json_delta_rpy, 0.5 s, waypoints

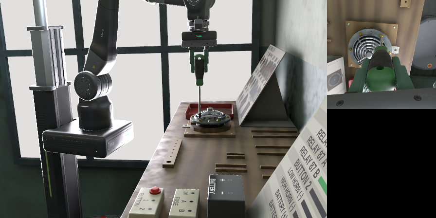R 544 -104 226, 0 0 -100, -93 -37 0, 31. Base. Camera 893 -1253 378, -38 90 -23, 92 38 -4

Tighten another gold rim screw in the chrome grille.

{"arm": {"position": {"x": -2.3, "y": -3.0, "z": 0.4}, "rotation": {"roll": -0.3, "pitch": -0.1, "yaw": 62.4}, "grip": 0.20}, "base": {"forward": 0.1, "left": -0.1, "turn_left": 0.0}}
